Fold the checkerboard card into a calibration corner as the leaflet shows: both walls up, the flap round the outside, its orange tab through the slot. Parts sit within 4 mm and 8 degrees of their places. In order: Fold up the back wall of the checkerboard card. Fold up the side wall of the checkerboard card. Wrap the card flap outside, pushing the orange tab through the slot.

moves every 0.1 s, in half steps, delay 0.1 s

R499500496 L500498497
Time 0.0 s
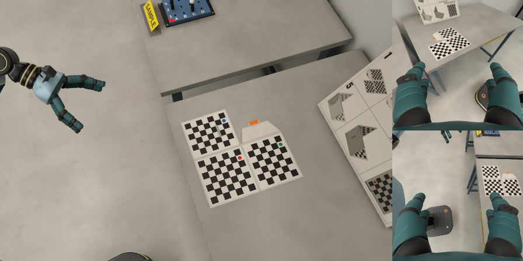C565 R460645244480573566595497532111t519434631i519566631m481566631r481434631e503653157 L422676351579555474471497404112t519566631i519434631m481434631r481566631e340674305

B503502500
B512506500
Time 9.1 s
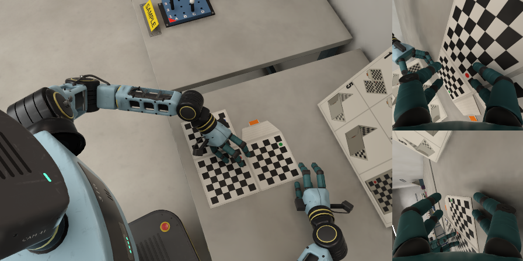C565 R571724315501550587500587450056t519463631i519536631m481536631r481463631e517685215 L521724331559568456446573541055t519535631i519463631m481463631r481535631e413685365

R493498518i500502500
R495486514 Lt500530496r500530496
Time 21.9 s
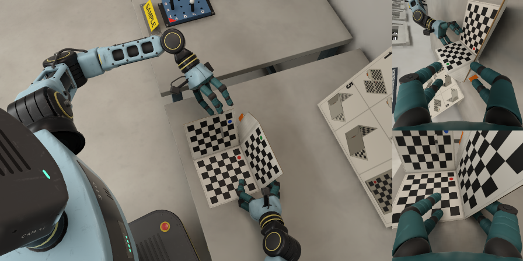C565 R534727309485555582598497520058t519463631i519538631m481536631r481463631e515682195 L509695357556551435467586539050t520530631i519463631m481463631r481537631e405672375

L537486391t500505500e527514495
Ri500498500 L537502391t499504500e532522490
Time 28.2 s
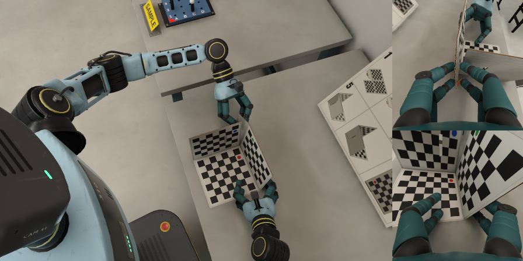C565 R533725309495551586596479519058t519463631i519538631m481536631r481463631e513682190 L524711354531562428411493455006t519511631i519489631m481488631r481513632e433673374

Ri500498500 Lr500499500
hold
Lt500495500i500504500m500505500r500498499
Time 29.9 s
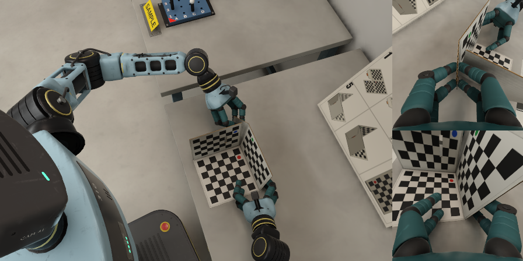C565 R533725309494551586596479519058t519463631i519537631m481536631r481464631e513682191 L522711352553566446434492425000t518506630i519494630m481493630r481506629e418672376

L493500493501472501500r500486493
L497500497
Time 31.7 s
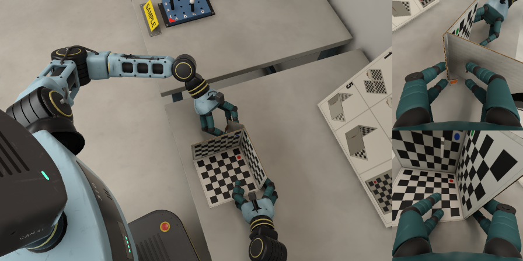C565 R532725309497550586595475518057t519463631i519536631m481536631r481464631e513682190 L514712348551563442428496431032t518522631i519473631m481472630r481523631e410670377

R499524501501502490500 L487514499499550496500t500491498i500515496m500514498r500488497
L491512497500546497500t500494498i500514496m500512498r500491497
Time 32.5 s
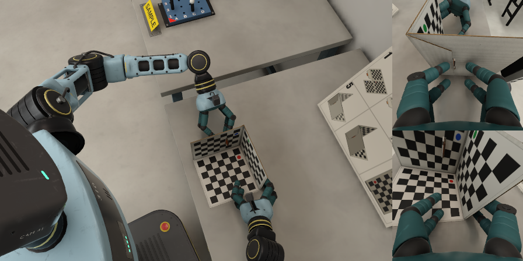C565 R532724309499549587594471518058t519463631i519537631m481536631r481464631e512683189 L510715347527561426406500465027t518522631i519478631m481478631r481522631e420674375

hold
Rr500479500
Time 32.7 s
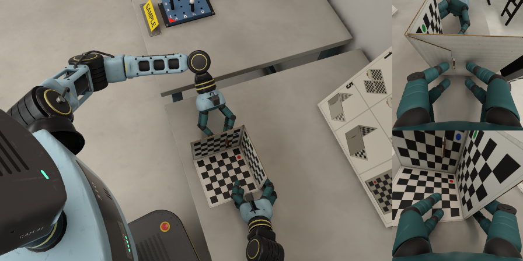C565 R532724309499549587594471518058t519463631i519537631m481536631r481464631e512682189 L509715347527561426406500466028t518522631i519477631m481478631r481522631e420674375

L504502496500502500500
Rr500478499
Li500498501
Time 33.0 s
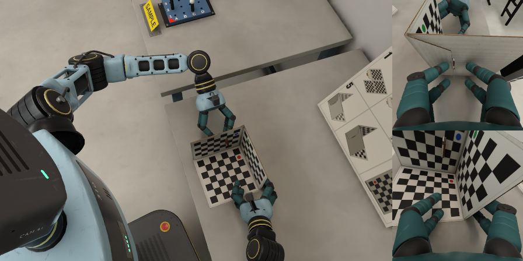C565 R532724309498549587594471518058t519463631i519537631m481536631r481464631e512682189 L509715347527561426406500466028t518522631i519477631m481478631r481522631e420674375

hold
R501522501r500478499 L503502500t500512500i500485501m500488500r500512500
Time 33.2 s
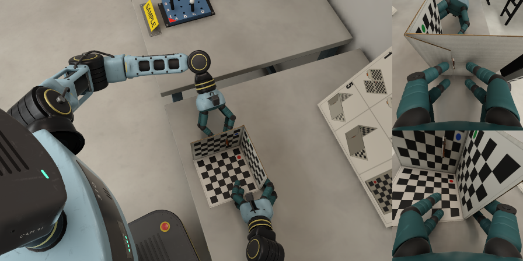C565 R532724309499549587594471518058t519463631i519537631m481536631r481464631e512682189 L509715347527561426406500466029t518522631i519477631m481478631r481522631e420674375

R504512501 L499500510t500515500i500479500m500485500r500515500
R507502499r500477499 L490494530i500477500
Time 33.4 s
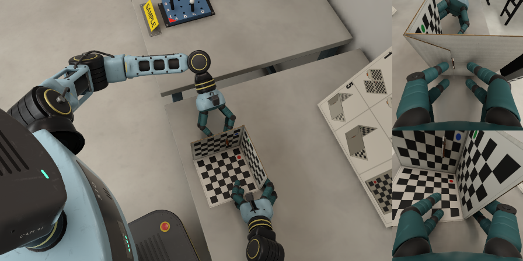C565 R532724309499549587594471518058t519463631i519537631m481536631r481464631e512682189 L509715347527561425406500466037t518527631i519474631m481474631r481527631e420674375

R510492493 L478484551i500486499
R514482472500504497500 L461470571i500500499
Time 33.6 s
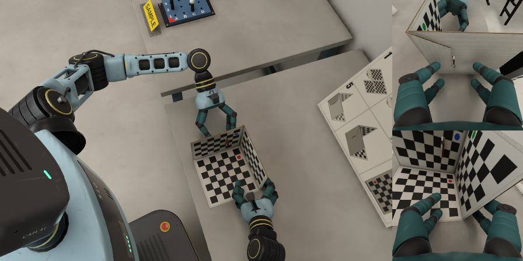C565 R533724309499549587594471518058t519463631i519537631m481536631r481460632e512683189 L509715349526561425406500467061t518536631i519459632m481465631r481535631e420673376

R518470445500506506500r500484498 L446458581i500505500
R524456415502512516500r500491499 L439448580i500506500
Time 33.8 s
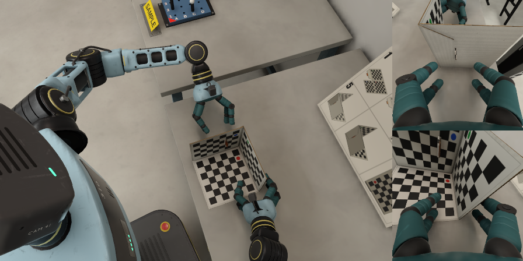C565 R534723307500550587594471517058t519463631i519537631m481536631r481448631e512682188 L506713355526561425406500466063t518537631i519458631m481463631r481537631e418672377

R527444395502516527500r500510501 L439442574
R523442394500518531500r500517501e500420411 L447444560
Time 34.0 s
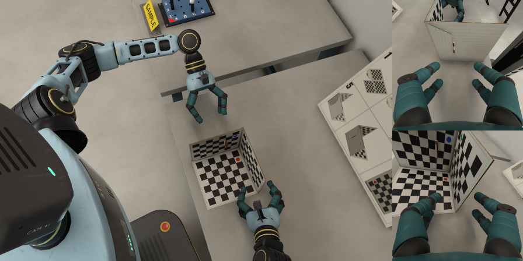C565 R536719300500550587596475514058t519463631i519537631m481536631r481444630e512679183 L501708362527561426406500466059t518537631i519461631m481463631r481537631e414668379

R516446406500518534500r500518500e499422424 L458452546
R509456433500516528500 L471466530
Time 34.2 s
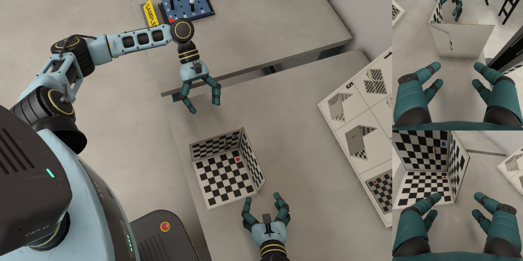C565 R538715291501550587598483509058t519463631i519537631m481537631r481454632e512673175 L497704367527561426406500466058t518537631i519462631m481463631r481537631e411665380

R504472462
hold
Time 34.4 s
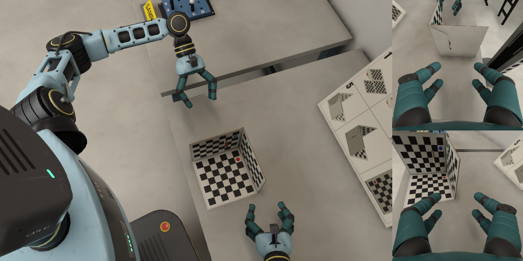C565 R539711286501550587600491504058t519463631i519537631m481537631r481461631e512666170 L495701369527561426406500466058t518537631i519462631m481463631r481537631e409663381

R500496494
R500498497501500501500
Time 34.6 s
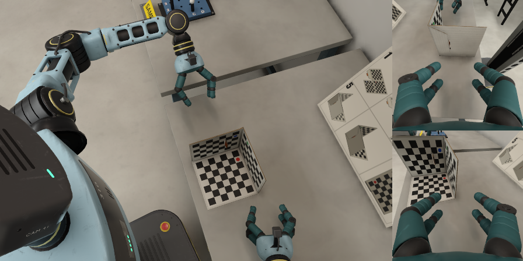C565 R539710285501550587600493503058t519463631i519537631m481537631r481462631e512664168 L494701370526561426406500466058t518537631i519462631m481463631r481537631e409662382

hold
R499500499
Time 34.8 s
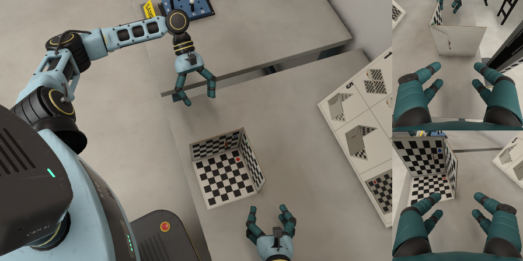C565 R539710285500550587600494503058t519463631i519537631m481537631r481462631e512664168 L494701370526561425406500466058t518537631i519462631m481463631r481537631e409662382

hold
hold
hold
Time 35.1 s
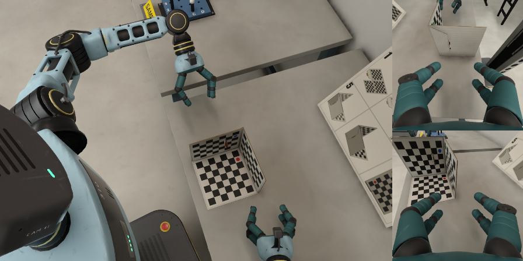C565 R539710285500549587600494503058t519463631i519537631m481537631r481462631e511664168 L494701370526561425406500467058t518537631i519462631m481463631r481537631e409662382

R499498496 L497498497
R499498493 L496498496
hold
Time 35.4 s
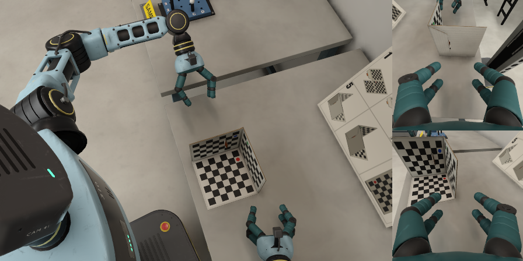C565 R539710285500549587600494503058t519463631i519537631m481537631r481462631e511664168 L494701370526561425406500467058t518537631i519462631m481463631r481537631e409662382

hold
hold
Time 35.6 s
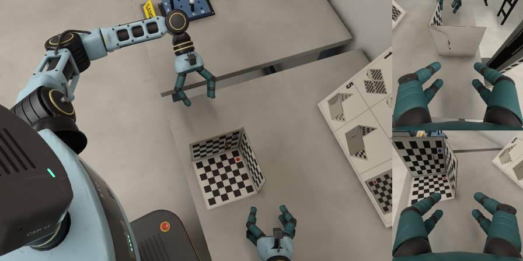C565 R539710284500549587600494503058t519463631i519537631m481537631r481462631e511664167 L494700370526561426406500466058t518537631i519462631m481463631r481537631e409662382

hold
hold
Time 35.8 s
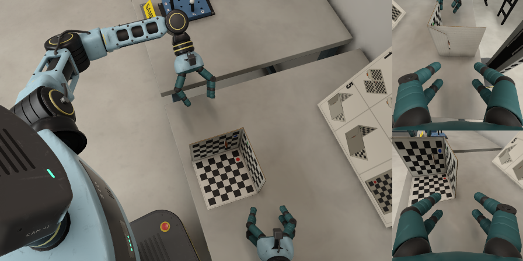C565 R539710284500549587600494503058t519463631i519537631m481537631r481462631e511664167 L494700370526561426406500466058t518537631i519462631m481463631r481537631e409662382

hold
hold
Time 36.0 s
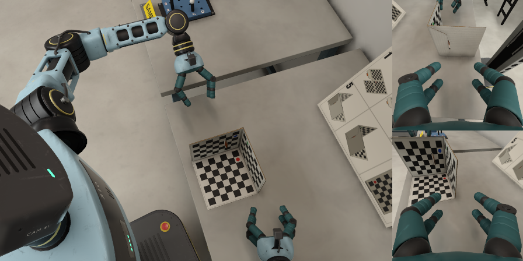C565 R539710284500549587600494503058t519463631i519537631m481537631r481462631e511664167 L494701370526561425406500466058t518537631i519462631m481463631r481537631e409662382

hold
hold
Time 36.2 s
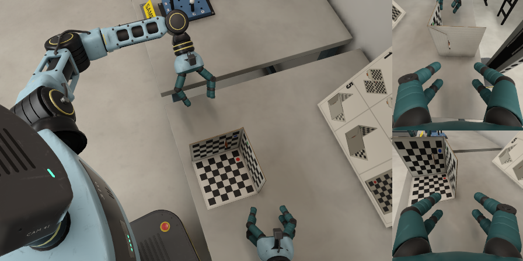C565 R539710284500549587600494503058t519463631i519537631m481537631r481462631e511664167 L494700370526561425406500467058t518537631i519462631m481463631r481537631e409662382

hold
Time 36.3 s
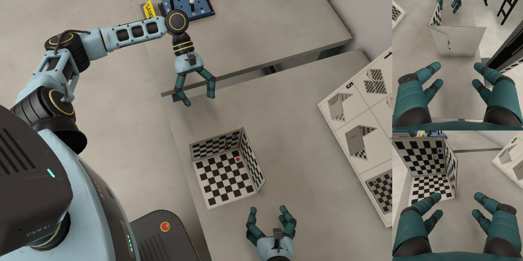C565 R539710284500549587600494503058t519463631i519537631m481537631r481462631e511664167 L494700370526561425406500467058t518537631i519462631m481463631r481537631e409662382

hold
hold
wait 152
done
